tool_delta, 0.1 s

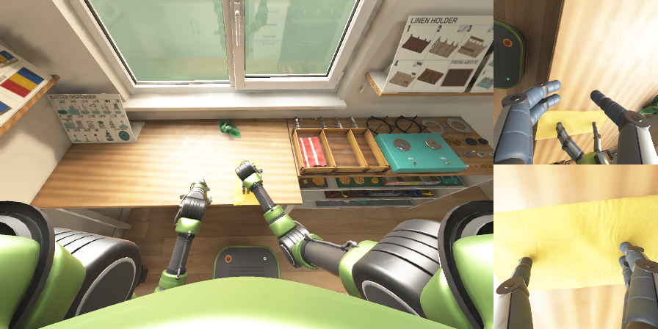R -3 849 424, 0 100 -1, 0 -1 -100, 126, tips 0 -76 145, 12 72 147, -12 74 147. L -199 768 314, 3 94 33, -23 -32 92, 44, tips 0 31 145, 12 -30 147, -12 -30 146. Base. Head 0 58. Camera 1645, 0 85 53, 100 0 0

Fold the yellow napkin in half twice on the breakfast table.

R502526504499500500500t500503502i500501500m500499499 L500500500500500500501t500501500i500499500m500500500
